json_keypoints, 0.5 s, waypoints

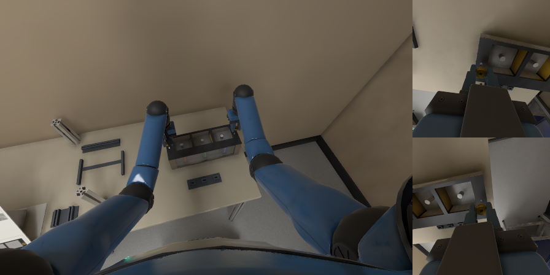R 636 -210 162, 0 0 -100, 15 -99 0, 24. L 585 123 160, 0 0 -100, 15 -99 0, 25. Base. Camera 101 -7 908, 55 -6 -83, -10 -99 0
{"right": {"points": [635.7, -210.3, 281.6, 632.6, -188.4, 161.6, 639.2, -232.2, 161.6]}, "left": {"points": [585.2, 122.6, 279.8, 588.3, 100.8, 159.7, 581.5, 144.8, 159.8]}, "base": [0.0, 0.0, 0.000]}

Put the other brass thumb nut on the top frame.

{"right": {"points": [634.8, -211.4, 262.0, 633.5, -201.4, 142.1, 636.6, -221.4, 142.0]}, "left": {"points": [583.3, 123.7, 260.3, 585.6, 113.9, 140.3, 582.5, 133.7, 140.3]}, "base": [0.0, 0.1, 0.000]}
